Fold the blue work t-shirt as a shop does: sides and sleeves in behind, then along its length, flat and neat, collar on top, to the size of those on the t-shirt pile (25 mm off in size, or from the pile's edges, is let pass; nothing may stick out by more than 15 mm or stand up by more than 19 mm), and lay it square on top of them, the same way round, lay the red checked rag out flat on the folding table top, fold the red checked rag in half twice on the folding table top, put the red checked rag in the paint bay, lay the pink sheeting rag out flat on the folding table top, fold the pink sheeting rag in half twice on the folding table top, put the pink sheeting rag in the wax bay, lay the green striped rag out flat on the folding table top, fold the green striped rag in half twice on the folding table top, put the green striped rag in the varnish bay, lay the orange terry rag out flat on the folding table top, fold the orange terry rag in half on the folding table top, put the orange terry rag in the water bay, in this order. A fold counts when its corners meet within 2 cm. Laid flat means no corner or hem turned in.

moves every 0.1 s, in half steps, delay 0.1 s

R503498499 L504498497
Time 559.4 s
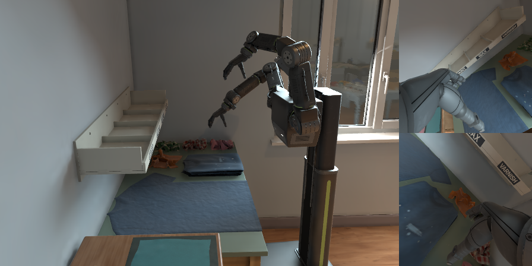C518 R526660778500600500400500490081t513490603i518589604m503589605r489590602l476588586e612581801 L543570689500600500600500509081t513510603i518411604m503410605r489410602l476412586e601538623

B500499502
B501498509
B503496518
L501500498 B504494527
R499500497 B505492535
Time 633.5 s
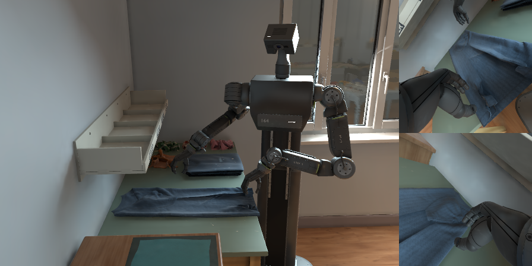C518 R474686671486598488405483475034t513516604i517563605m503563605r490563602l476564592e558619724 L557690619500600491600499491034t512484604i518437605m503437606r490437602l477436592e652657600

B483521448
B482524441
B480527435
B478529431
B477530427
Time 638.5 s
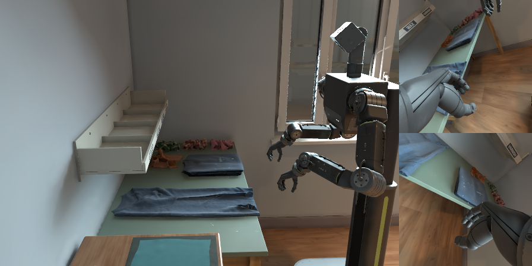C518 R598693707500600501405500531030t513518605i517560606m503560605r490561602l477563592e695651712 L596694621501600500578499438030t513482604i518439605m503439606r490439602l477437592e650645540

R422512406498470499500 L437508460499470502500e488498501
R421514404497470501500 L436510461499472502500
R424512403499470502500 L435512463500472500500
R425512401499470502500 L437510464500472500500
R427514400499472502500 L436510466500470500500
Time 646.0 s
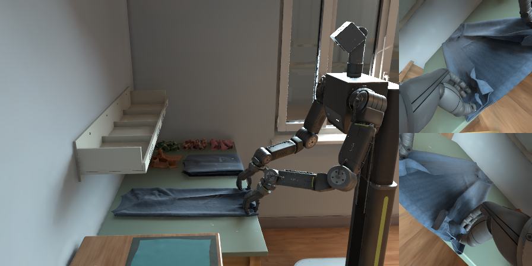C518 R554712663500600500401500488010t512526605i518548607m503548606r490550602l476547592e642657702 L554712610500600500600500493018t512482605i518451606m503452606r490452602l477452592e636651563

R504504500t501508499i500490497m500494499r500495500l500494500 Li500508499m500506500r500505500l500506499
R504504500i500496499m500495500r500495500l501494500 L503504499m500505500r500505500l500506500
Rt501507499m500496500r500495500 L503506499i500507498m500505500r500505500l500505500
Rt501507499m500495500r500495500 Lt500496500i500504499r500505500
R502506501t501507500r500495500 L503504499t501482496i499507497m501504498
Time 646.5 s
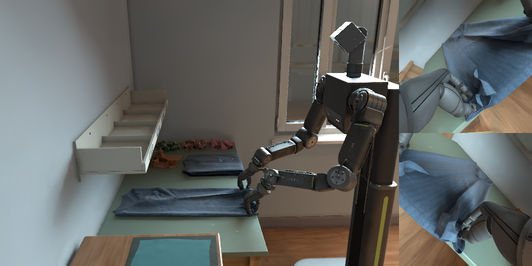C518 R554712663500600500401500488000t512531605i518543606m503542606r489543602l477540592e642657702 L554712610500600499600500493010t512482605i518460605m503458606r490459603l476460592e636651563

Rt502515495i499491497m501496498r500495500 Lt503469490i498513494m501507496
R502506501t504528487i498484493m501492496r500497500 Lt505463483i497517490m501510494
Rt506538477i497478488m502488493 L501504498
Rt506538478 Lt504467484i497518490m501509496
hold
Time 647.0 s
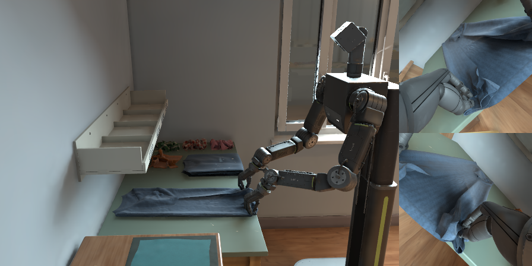C518 R554712663500600500401500488000t511533605i518542605m502541605r489539603l477540592e642657702 L554713610500600500600500493000t513473604i518461605m504462604r490461603l477460592e636651563

R502504501t506536479m502489494 Lt504467483i497519489
Lt504465483m501509495
hold
hold
hold
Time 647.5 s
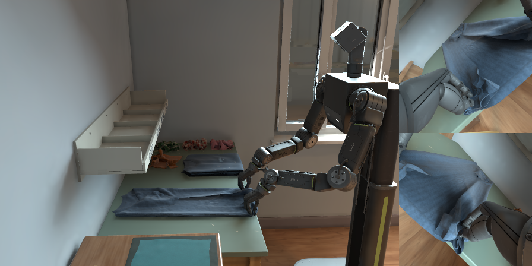C518 R554712663500600500401500488000t512533605i519542605m504541606r489539602l477540592e642657702 L554712610500600499600500493000t513473604i518460605m504462605r490461603l477460592e636651563

Lm501510494
R504502500 L503502499
R507496499 L504496500
R512488499500502500500 L510486498500498500500
R516476499 L517476497
R522464499 L523464498
R527454499 L530456496
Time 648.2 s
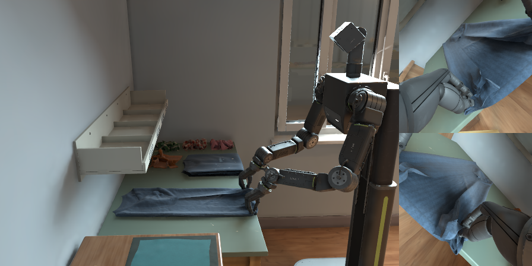C518 R556709662500600500401500489000t512533605i519542605m504541606r489538602l477540592e644657703 L556709609500600499600500494000t513473604i518460605m503462605r490461603l477460592e638652561

R529450498 L533452496501500498500
R532448497 L535450496501502498500
R534450498500496500500 L537450497501504498500
R538452500501494498500 L537452497500506500500
R540452499501492498500 L538452498500508500500
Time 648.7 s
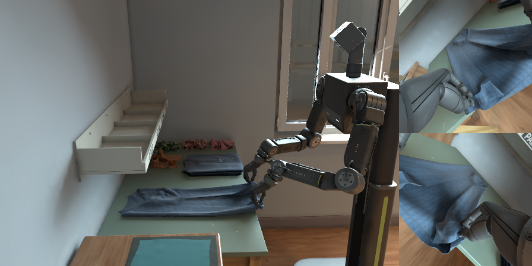C518 R563699662500600500401500487000t512533605i519542605m504541606r489538602l477540592e649658706 L563699609500600500600500492000t513473604i518460605m503462605r490461602l477460592e642651555

R543452498498490499500 L540452499500508500500
R542452500500490500500 L540450499500510500500
R538450500500490500500 L536450499500510500500
R533448500500490500500 L533448500500510500500
R529446498500490500500 L530448501501510498500e497484472
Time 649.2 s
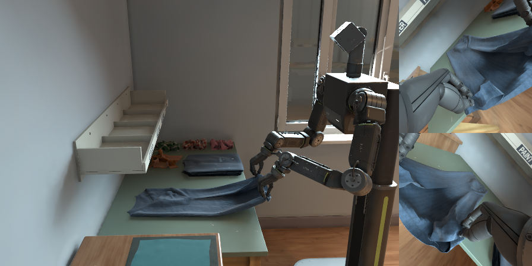C518 R571689662500600500402500481000t512533605i519542605m504541606r489538602l477540592e653657711 L570689609500600500599500486000t513473604i518460605m503462605r490461602l477460592e645649549

R528444497500490500500 L529444500498510499500
R526444497501490498500 L527442499498510499500
R523448498501492498500 L524444500500510500500
R519450498498492499500e471482539 L522450501501508498500
R516458499500494500500e453468567 L518460500501506498500
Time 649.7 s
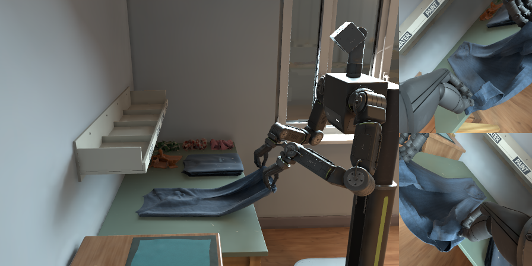C518 R575678661500600500403500475000t512533605i519542605m504541606r489538602l477540592e652656714 L575678609500600500598500479000t513473604i518460605m503462605r490461602l477460592e644646544

R511468501500494500500e446458574 L513470500500504500500
R507482503e456464557 L509480500500504500500
hold
hold
hold
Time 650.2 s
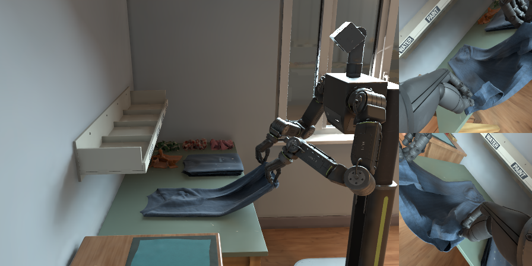C518 R577674662500600500404500472000t512533605i519542605m504541606r489538602l477540592e645651724 L577674609500600500597500477000t513473604i518460605m503462605r490461602l477460592e644644543

hold
hold
hold
hold
hold
hold
hold
hold
hold
hold
L502498501
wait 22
B499500500
B491500500
B477500500
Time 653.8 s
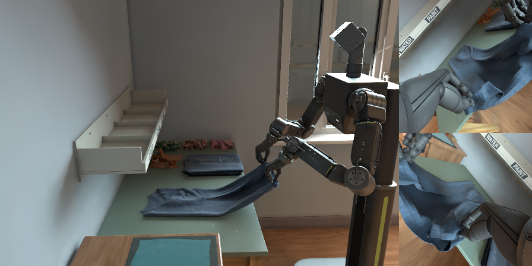C518 R577674662501600500404501472000t512533605i518542605m504541606r489538602l477540592e646650724 L577674609501600500597499477000t513473604i518460605m503462605r490461602l477460592e645644543

R509496500 B464500500
B458500500
B461500500
B473500500
hold
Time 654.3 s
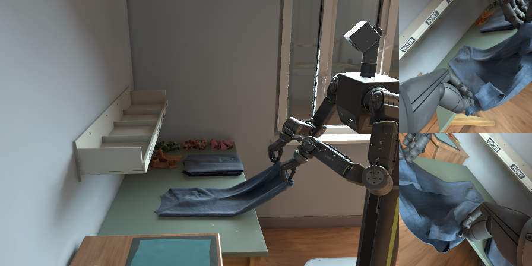C518 R598673662499600500404500472000t512533605i518542605m504541606r489538602l477540592e665650725 L599673609500600500597500477000t513473604i518460605m503462605r490461602l477460592e663644543

hold
hold
hold
hold
hold
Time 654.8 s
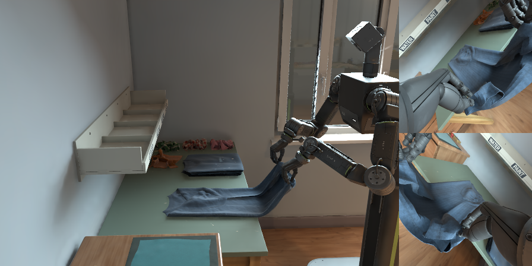C518 R596674662501600500404501472000t512533605i518542605m504541606r489538602l477540592e665650725 L596674609501600500597499477000t513473604i518460605m503462605r490461602l477460592e663644543

hold
hold
hold
hold
hold
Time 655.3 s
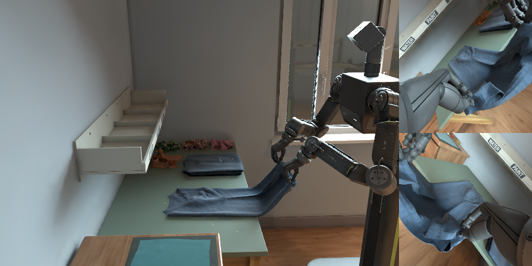C518 R596674662501600500404501472000t512533605i518542605m504541606r489538602l477540592e665650725 L596674609501600500597499477000t513473604i518460605m503462605r490461602l477460592e663644543

hold
hold
hold
hold
hold
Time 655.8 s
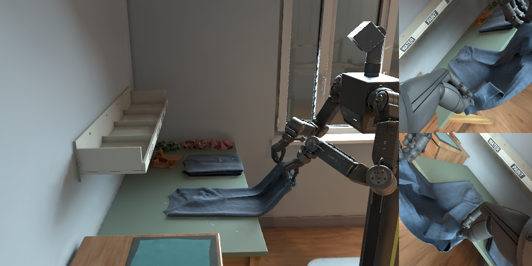C518 R596674662500600500404500472000t512533605i518542605m504541606r489538602l477540592e665650725 L597674609500600500597500477000t513473604i518460605m503462605r490461602l477460592e663644543

hold
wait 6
B504500500
B511500500
R500500500 L500500500 B520500500
B528500499
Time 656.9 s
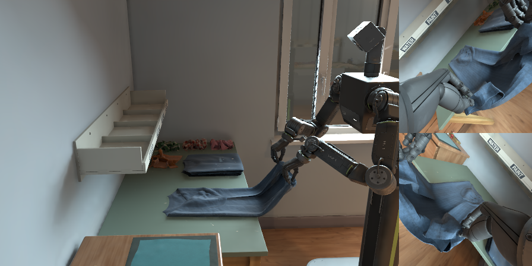C518 R593674662500600500404500472000t512533605i518542605m504541606r489538602l477540592e660650725 L593674609500600500597500477000t513473604i518460605m503462605r490461602l477460592e659644543

B535500499
B542499499
B548499500
B553500499
B556500499
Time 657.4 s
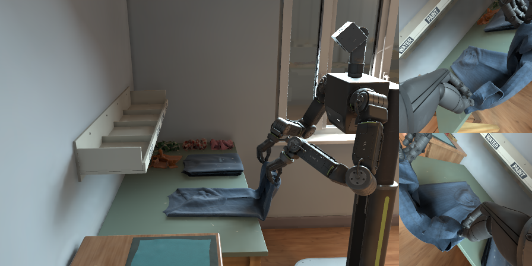C518 R573674662500600500404500472000t512533605i518542605m504541606r489538602l477540592e638650725 L573674609500600500597500476000t513473604i518460605m503462605r490461602l477460592e636644543

B559499499
B561499499
B562500499
B562500499
B560499499
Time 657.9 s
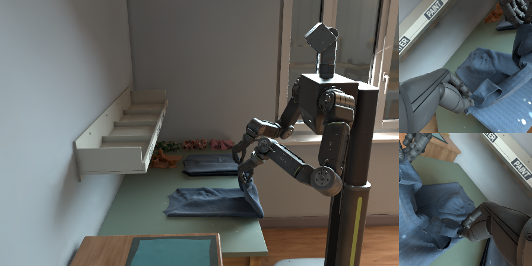C518 R540674662500600500404500473000t512533605i518542605m504541606r489538602l477540592e606650725 L540674609500600500597500476000t513473604i518460605m503462605r490461602l477460592e603644543

B556499499
B552500499
B548500499
B542500500
B535499500
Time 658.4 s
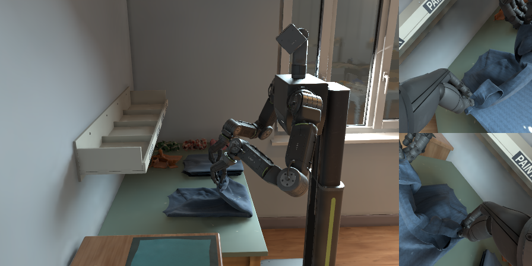C518 R510674663501600500404501473000t512533605i518542605m504541606r489538602l477540592e579650725 L510674610501600500597499476000t513473604i518460605m503462605r490461602l477460592e576644543

B527500500
B519500499
B511500499
hold
hold
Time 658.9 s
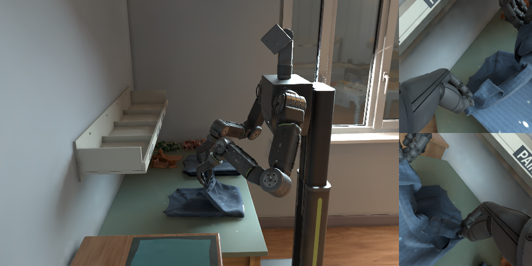C518 R501674663501600500404501473000t512533605i518542605m504541606r489538602l477540592e571650725 L501674610500600500597500475000t513473604i518460605m503462605r490461602l477460592e567644543

hold
hold
hold
hold
hold
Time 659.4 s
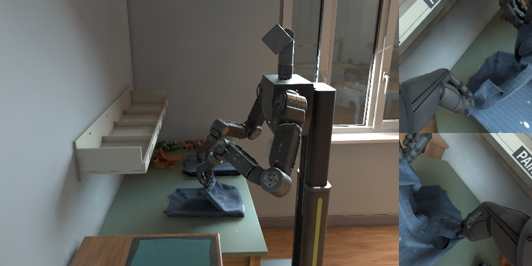C518 R501674663500600500404500473000t512533605i518542605m504541606r489538602l477540592e570650725 L501674610501600500597499475000t513473604i518460605m503462605r490461602l477460592e567644543

hold
hold
hold
hold
R497502501 L498502499
R493504501501502498500 L494506499499500497500
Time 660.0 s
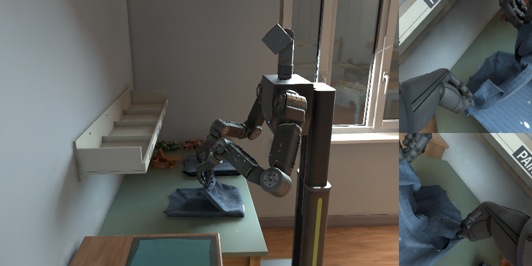C518 R502674663500600500404500473000t512533605i518542605m504541606r489538602l477540592e570650725 L501674610500600500597500475000t513473604i518460605m503462605r490461602l477460592e567644543

R486510502502504496500 L485512500499498497500
R479514503501506494500 L476516500498498495500
R471522504502508492500 L468522498499496493500
R465526504502508492500 L461526497498496490500
R463530505502508490500 L459530498498494490500
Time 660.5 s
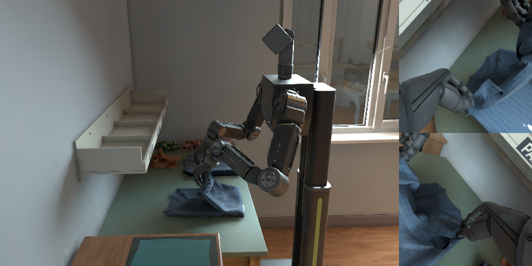C518 R497677663504600501403504477000t512533605i518542605m504541606r489538602l477540592e567651722 L497677610504600499597496477000t513473604i518460605m503462605r490461602l477460592e564645546

R461532504502508490500 L456532499498494490500
R461532504502508490500 L458532500498494490500
R461534504502508490500 L459532498496494489500
R461534504501508487500 L461534497497496488500
R462536506501508487500 L461536497497496488500
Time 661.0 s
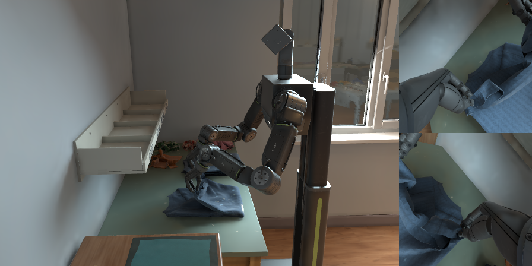C518 R489684664512599502402512482000t512533605i518542605m504541606r489538602l477540592e561651717 L488684609512599498597487481000t513473604i518460605m503462605r490461602l477460592e557646552

R463538505501506487500 L462538500497494488500
R463538503503506488500 L464538501497494488500
R463540503501506487500 L466538502497494488500
R463540503501506487500 L466540502497494488500
R468542503502506486500 L467540504498494486500
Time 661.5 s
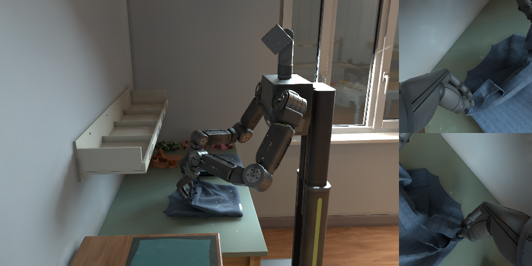C518 R481692665522597503403522487000t512533605i518542605m504541606r489538602l477540592e554650711 L480693609522597496596477485000t513473604i518460605m503462605r490461602l477460592e551645559

R470542504502506486500 L468542503498494486500
R472542503501508483500 L470544504497494483500
R474544503502510481500 L473544501498492481500t504466482
R479540503502510481500e455478468 L478542501498494481500
R483534503501510483500e456476475 L482536500499494484500
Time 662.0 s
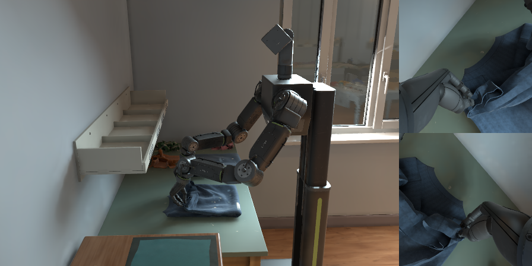C518 R475702665535594502407535493000t512533605i518542605m504541606r489538602l477540592e546647704 L474702609535594496593465490000t513472604i518461605m503462605r490461602l477460592e543644568

R489526504500508487500e466478484 L488530501497496488500
R492516503500508491500e472482489 L492520503498496490500
R497508501
R500502500501502498500
R502500501 L502500501
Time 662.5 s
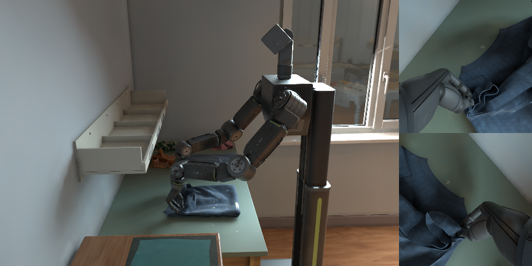C518 R473706666542591501409542498000t512533605i518542605m504541606r489538602l477540592e541644702 L472707610543590496590457493000t513472604i518461605m503462605r490461602l477460592e539642574

hold
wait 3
R500498500 L500500500
R497500501e490490502 L496500498
R493500501501500503500e487488505 L494500499501500503500
R490502502500500504500e486486507 L489500499500500504500
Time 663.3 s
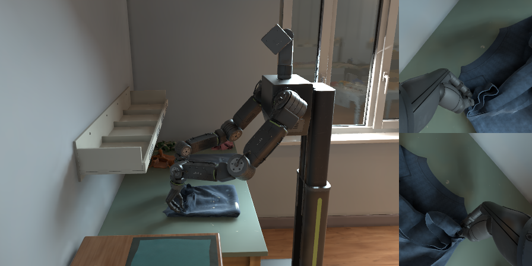C518 R472707666542591501409542498000t512533605i519542605m504541606r489538602l477540592e540643702 L471708610542590496590457493000t513472604i518461605m503462605r490461602l477460592e539642574

R487500500499500506500e486486502 L487500500499500506500
R484500501e485486500 L485500500499500506500
R484500501499500506500e484486497 L485500500501500507500
R486500502e486488498 L487502500
R490502502500500504500e490490498 L488500501500500504500
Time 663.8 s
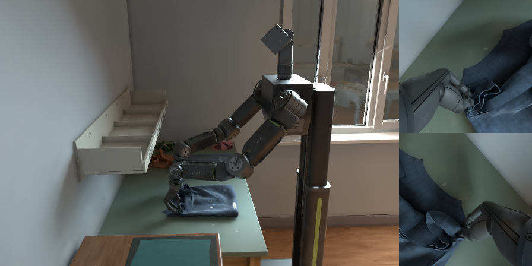C518 R469707666539592501408539497000t512533605i519542605m504541606r489538602l477540592e538640703 L468708610539592497592461493000t513472604i518461605m503462605r490461602l477460592e538641575

R494502499 L493502501
hold
R500498500
hold
hold
Rt505532482i497482491m500491494r500502500l499502500 Lt503470485i498516492m501506496r499498500l500498501
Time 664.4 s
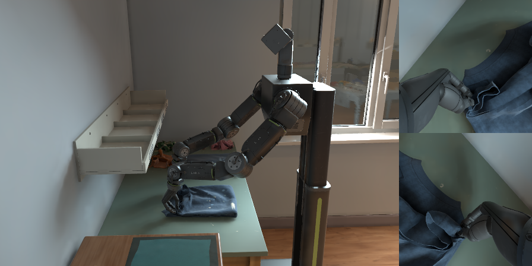C518 R468708666538592501408538497000t512533605i518542605m504541606r489538602l477540592e537640703 L466709610538592496592462493000t513472604i518461605m503462605r490461602l477460592e537640576

Rt502513493i499498498m499504498r499509501l497511501 Lt501485494i500501498m500493499r499491501l498491502
Rt501490499i500515500m499516499r499523502l497521501 Lt500505500i500482502m500482502r499477502l499478501
Rt500481500i500520501m498517500r500520500l500523500 Lt499513501i500477501m500477501r500480500l500478500
Rt500477501i499517499m499518500l502516499 Lt499518501i499476500m500480500
Rt499486500i499512499r501507498l502506499 Lt499512501i500488499m500489499r501493498l502494499
